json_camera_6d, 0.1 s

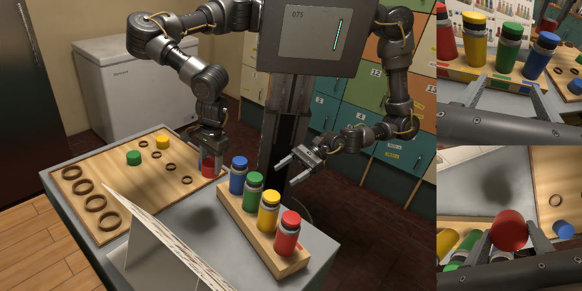R -25 62 950, -3 82 57, -67 -44 59, 59. L 228 99 1009, -84 53 -15, -46 -52 72, 75. Base. Camera 1550, 3 -82 -57
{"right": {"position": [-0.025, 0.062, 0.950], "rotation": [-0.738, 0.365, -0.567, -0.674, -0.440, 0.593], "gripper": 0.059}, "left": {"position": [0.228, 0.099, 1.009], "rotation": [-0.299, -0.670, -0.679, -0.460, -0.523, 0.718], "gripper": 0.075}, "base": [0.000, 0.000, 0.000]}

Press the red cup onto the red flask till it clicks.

{"right": {"position": [0.011, 0.071, 0.903], "rotation": [-0.738, 0.363, -0.568, -0.674, -0.439, 0.595], "gripper": 0.049}, "left": {"position": [0.228, 0.099, 1.009], "rotation": [-0.298, -0.670, -0.679, -0.460, -0.523, 0.718], "gripper": 0.075}, "base": [0.000, 0.000, 0.000]}
